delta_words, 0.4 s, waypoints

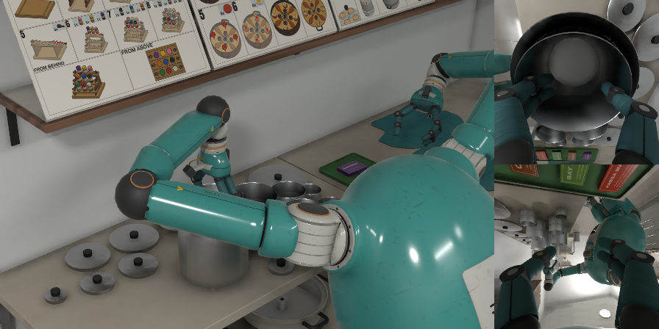R 452 922 1908, -44 58 -69, 85 1 -53, 62, tips 0 -40 145, 12 39 147, -12 39 147. L -63 939 1557, 0 100 0, -67 0 74, 71, tips 0 46 145, 12 -41 142, -12 -41 142. Base. Camera 1110, 1 47 88, 100 -1 0

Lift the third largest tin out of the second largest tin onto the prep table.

R right 0 close 1t500500500m500500500 L right 1 up 55 open 33t500519497i500486498m500486498
